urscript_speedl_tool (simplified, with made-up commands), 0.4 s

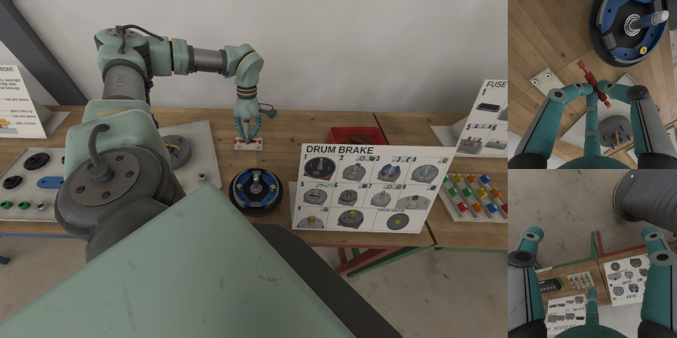R 522 219 -148, 0 100 0, -67 0 74, 142, tips 0 -82 147, 71 41 147, -71 41 147. L -21 510 504, 0 98 -20, -3 -20 -98, 6, tips 0 18 146, 6 -4 145, -6 -4 146. Base. Head 48 54. Camera 678, 0 81 59, 100 0 0

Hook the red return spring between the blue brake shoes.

right: speedl(in_tool([0.000, 0.000, 0.000, 0.00, 0.00, 0.00]), a=5)
right: rq_move(0)
right: set_thumb([0.000, 0.000, 0.000])
right: set_index([0.000, 0.000, 0.000])
right: set_middle([0.000, 0.000, 0.000])
left: speedl(in_tool([0.021, 0.141, 0.005, -0.12, 0.00, 0.01]), a=5)
left: rq_move(255)
left: set_thumb([0.000, 0.000, 0.000])
left: set_index([0.000, 0.000, 0.000])
left: set_middle([0.000, 0.000, 0.000])
set_base([0.000, 0.000, 0.000])
set_head([0.00, 0.00])
